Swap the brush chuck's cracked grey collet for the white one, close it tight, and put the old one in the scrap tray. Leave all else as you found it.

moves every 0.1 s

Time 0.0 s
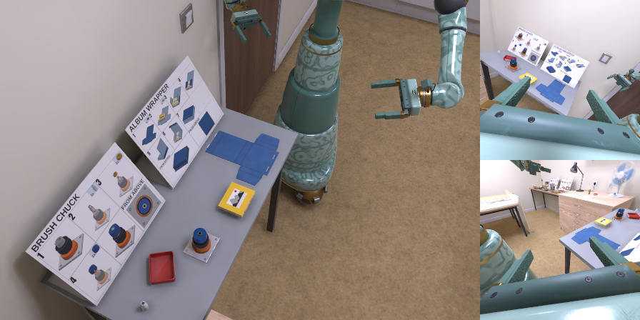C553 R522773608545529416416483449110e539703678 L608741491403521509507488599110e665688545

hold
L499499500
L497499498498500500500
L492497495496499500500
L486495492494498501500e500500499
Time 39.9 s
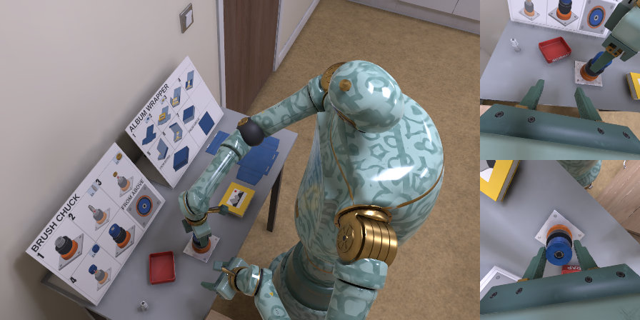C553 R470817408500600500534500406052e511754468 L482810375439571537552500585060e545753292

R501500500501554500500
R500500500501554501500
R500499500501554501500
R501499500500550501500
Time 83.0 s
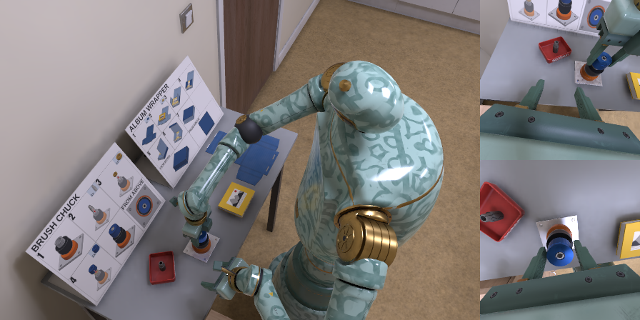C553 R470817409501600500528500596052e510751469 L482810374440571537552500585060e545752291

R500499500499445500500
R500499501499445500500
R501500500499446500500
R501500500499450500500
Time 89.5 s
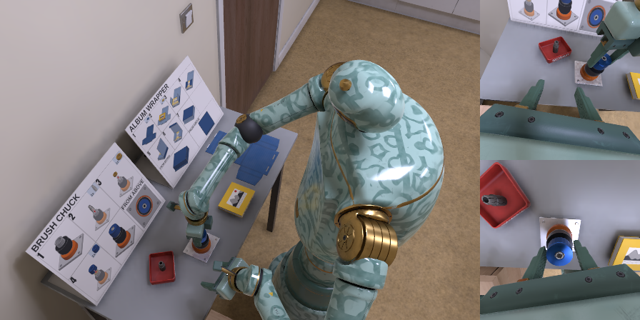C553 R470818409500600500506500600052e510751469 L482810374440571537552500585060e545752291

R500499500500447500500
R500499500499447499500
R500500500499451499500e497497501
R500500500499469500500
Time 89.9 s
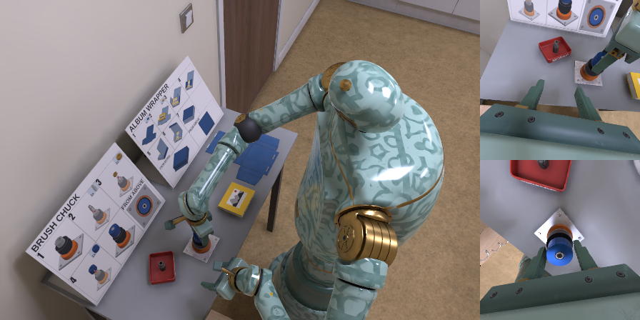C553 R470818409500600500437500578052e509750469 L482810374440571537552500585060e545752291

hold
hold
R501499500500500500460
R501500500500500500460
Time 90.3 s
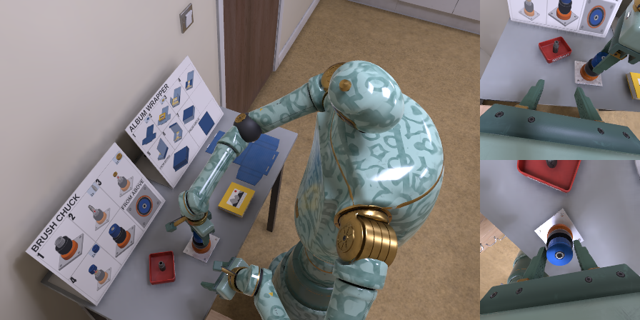C553 R470818409500600500434500575043e509750469 L482810374440571537552500585060e545752291

R500500500500500500460
R500500501500500500490
R500500501500504500490
R500500501501523500490
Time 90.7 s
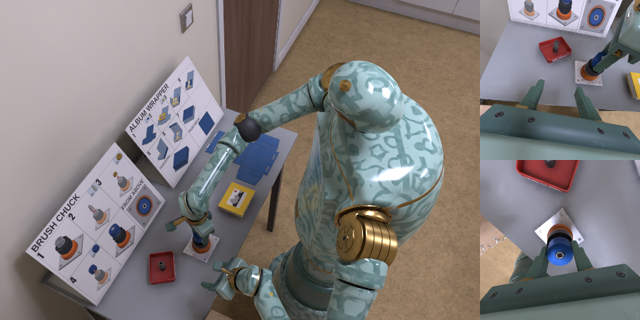C553 R470818409500600500439500579043e509750469 L482810374440571537552500585060e545752291

R500500501501543500500
R500500501501553500500
R500500501502555500500
R500500501502555500500
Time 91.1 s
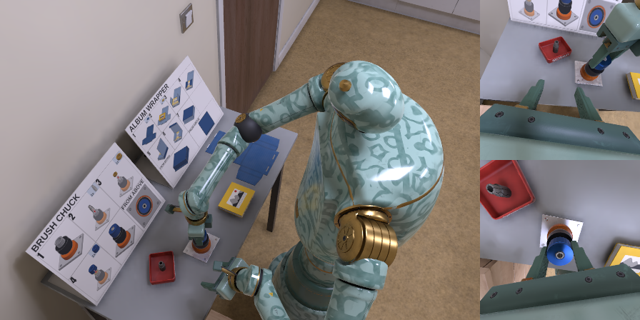C553 R470818409500600499513501599043e509751470 L482810374440571537552500585060e545752291

R500500501502554500500
R500500501502554500500
R500500501503554500500
R500500501503555500500
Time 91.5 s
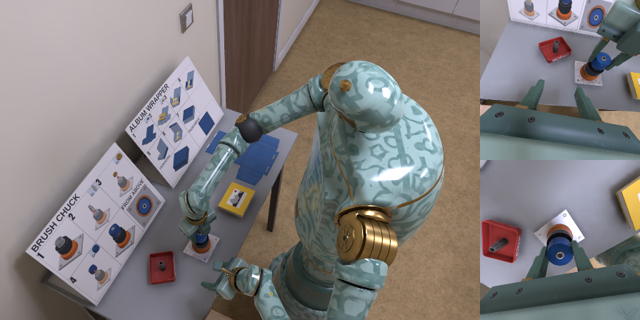C553 R470818408499600499581501558043e510752470 L482810374440571537552500585060e545752291

R500500501502555499500
R500500501502554499500
R500500501502554499500
R500500501502554499500
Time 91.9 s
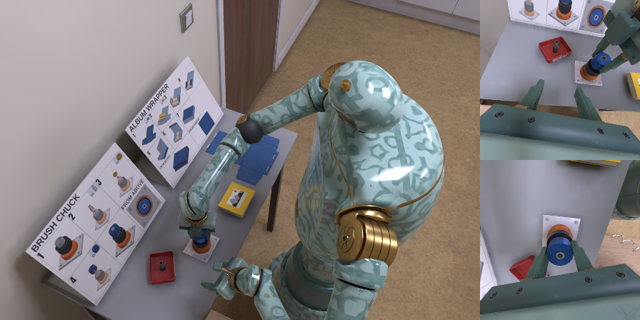C553 R470818409499600499598501479043e510752469 L482810374440571537552500585060e545752291

R500500501502554499500
R500500501501555499500
R500500501501555499500
R500500501501555500500
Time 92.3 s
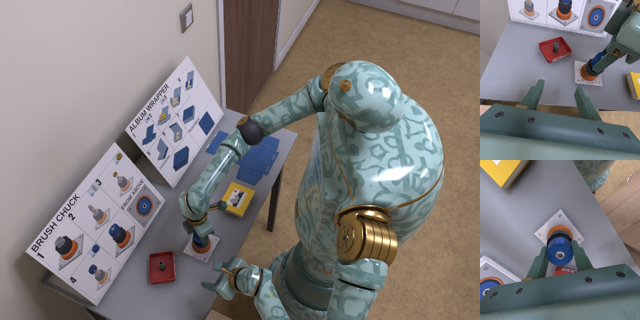C553 R470818409500600500551500414043e511753469 L482810374440571537552500585060e545752291

R500500501501554500500
R500500501501554500500
R500500501502555500500
R500500501502555500500
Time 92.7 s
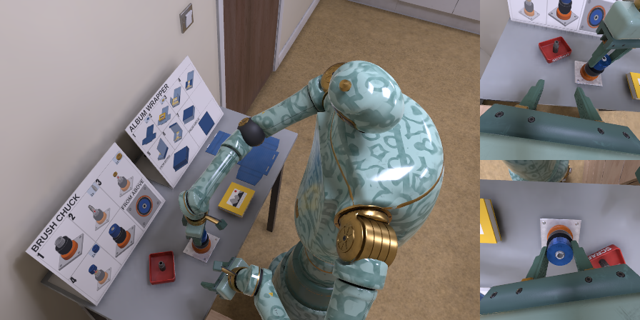C553 R470818409500600499471499404043e512754469 L482810374440571537552500585060e545752291

R501500501502554500500
R501500501502554500500
R501500501502551499500
R501500501502532499500
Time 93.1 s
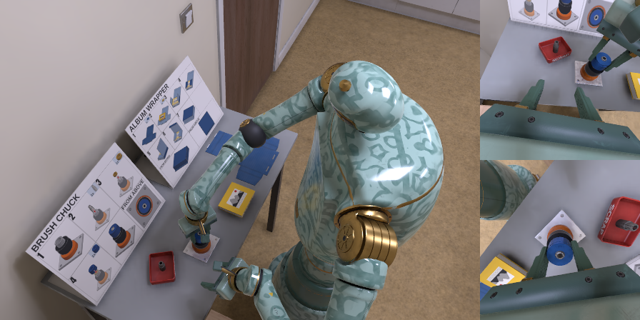C553 R470818409499600498413499450043e513756468 L482810374440571537552500585060e545752291

R501500501502511499500
hold
hold
R501500500501494499510
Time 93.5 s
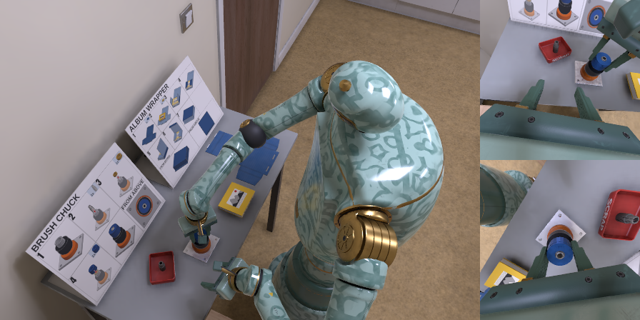C553 R470818409499600499412499453043e513756468 L482810374440571537552500585060e545752291

R501500500501486499509
R500500500501470499500
R500499500500455499500
R501499500499448499500e496494501
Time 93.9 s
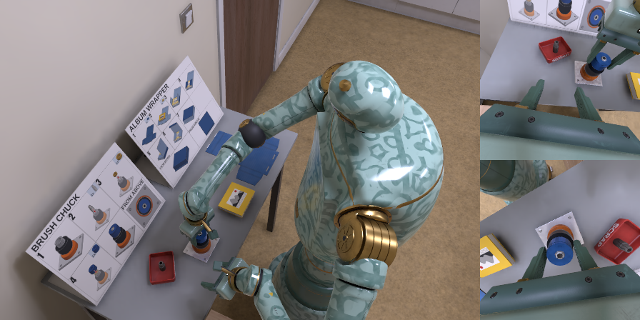C553 R470818409500600500447500415052e512755468 L481810374440571537552500585060e545752291

R501500500499447500500
R500499500499447500500
R500499500499446500500
R500499500499446500500
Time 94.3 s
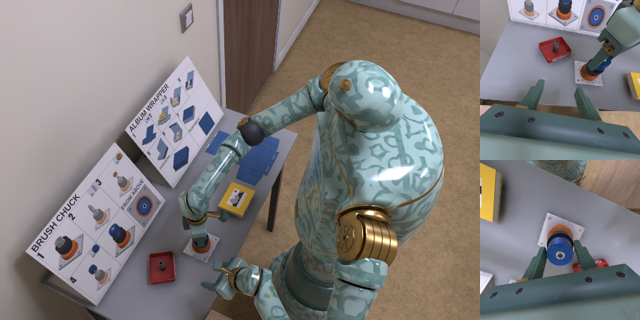C553 R470818409500600500525500403052e511754468 L482810374440571537552500585060e545752291

R500500500500447499500
R500500501500447499500
R501500500499447500500
R501499500499447500500
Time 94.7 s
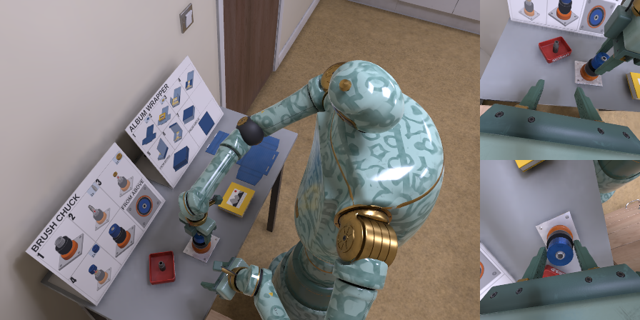C553 R470818409500600500587500451052e511753468 L482810374440571537552500585060e545752291

R500499500499447500500
R500500500499447499500
R500500501499447499500
R500499500499447500500e497496502
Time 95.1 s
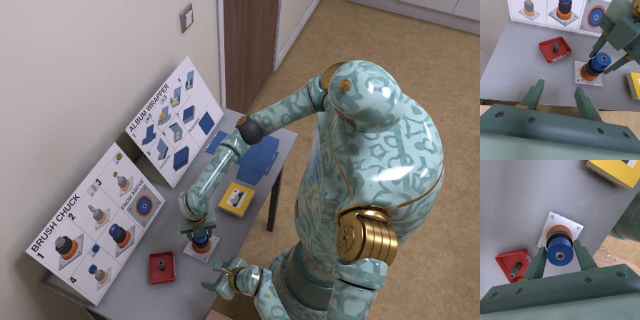C553 R470818409501600500596499529052e510752468 L481810374440571537552500585060e545752291

R500499500499446500500
R500500500499446500500
R500500500499447500500
R501499501499447500500
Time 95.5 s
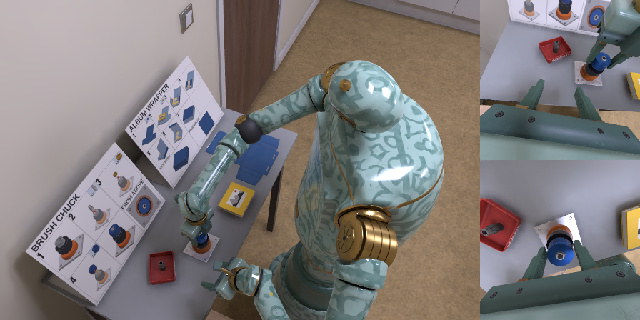C553 R470818409500600500545500589052e510751469 L482810374440571537552500585060e545752291

R501499501499447500500
R500500500499447500500
R500500500499447499500
R500499500499447499500
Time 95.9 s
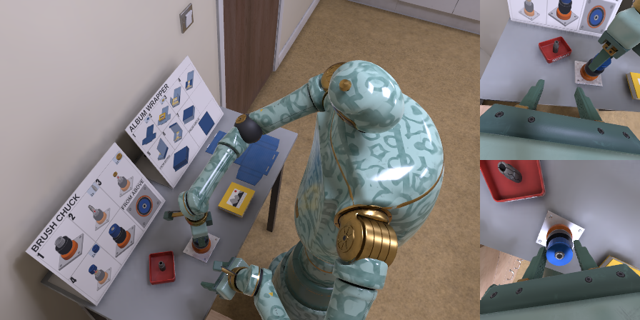C553 R470818409501600500467500594052e509751469 L481810374440571537552500585060e545752291

R500499500499450500500
R500500500499469500500
R500500500500489500500
hold
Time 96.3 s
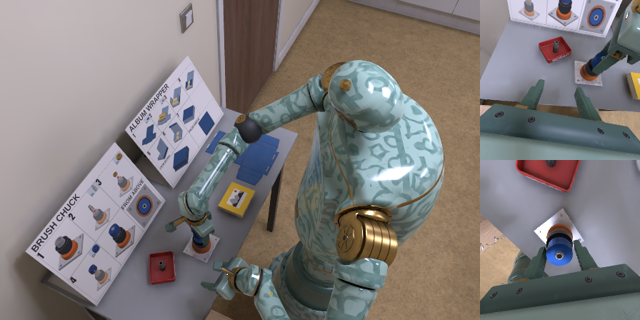C553 R470818409500600500434500575052e509751469 L482810374440571537552500585060e545752291

R500499500500501500460
R500499500500501500460
R500500500500500500460
R501500500
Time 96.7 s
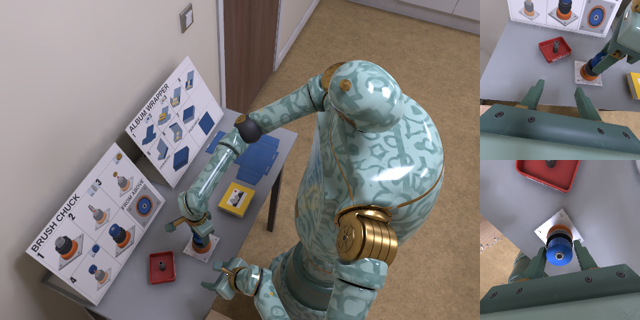C553 R470818409501600500434500575052e509751469 L482810374440571537552500585060e545752291

hold
R500499501500500500460
R500499501500500501490
R500499501500500501490
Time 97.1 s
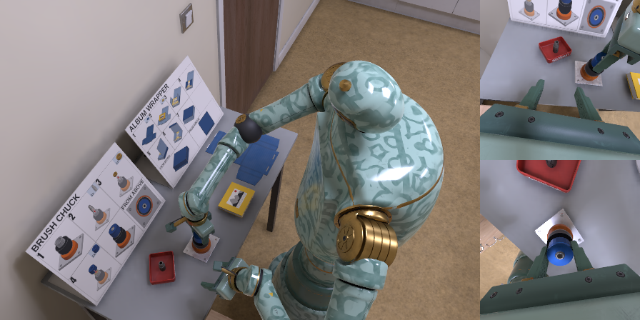C553 R470818408500600500434500575042e509751469 L481810374440571537552500585060e545752291

R500499501500504500490
R500500501500523500500
R500500501501544500500e498498500
R500500501501553500500
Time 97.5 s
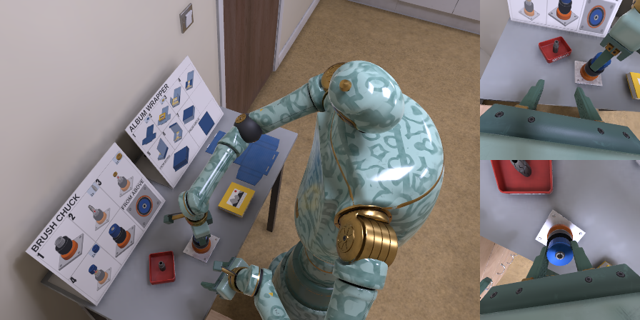C553 R470818408500600499473501596042e509751469 L482810374440571537552500585060e545752291

R500500501501554500500
R500500501502554500500
R500500501502555500500
R500500501502555500500
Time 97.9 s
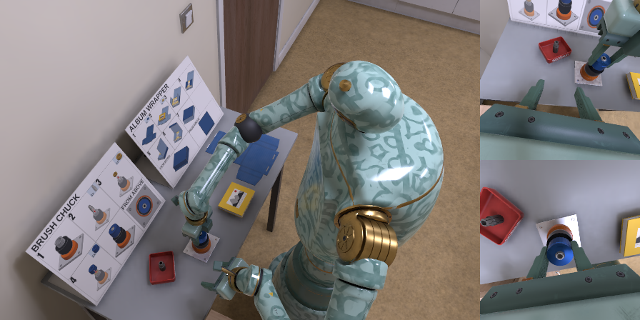C553 R470818409500600499552501585042e509751470 L482810374440571537552500585060e545752291

R500500501502554500500
R500500501502554500500
R500500501502554499500
R500500501502555499500
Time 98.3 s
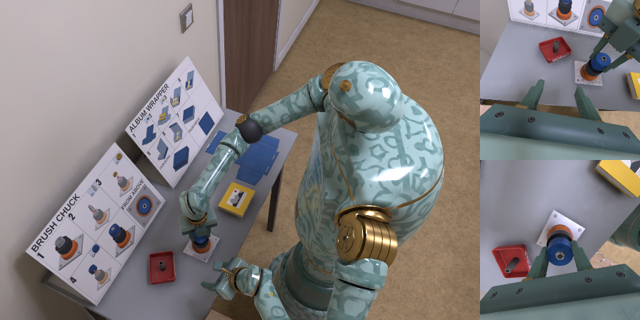C553 R470818409499600499598501520042e510752470 L482810374440571537552500585060e545752291

R500500500502555499500
R500500500501554499500
R500500500501554500500
R500500500501555500500
